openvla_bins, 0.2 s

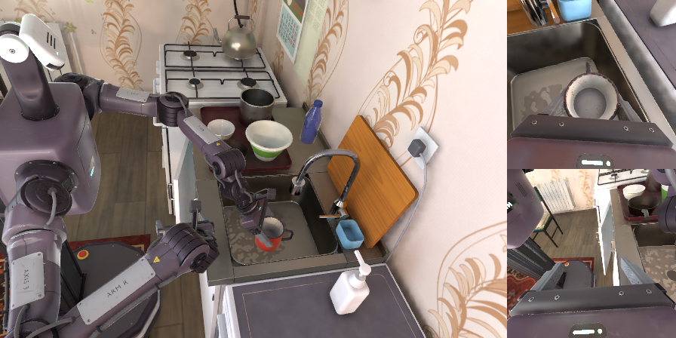R -197 145 896, -39 -18 90, 92 -7 38, 110. L 55 200 1045, 53 69 49, -20 66 -72, 82. Camera 1707, 13 -71 -69

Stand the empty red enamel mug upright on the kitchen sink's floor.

126 139 138 128 128 128 255 126 138 138 128 128 128 168
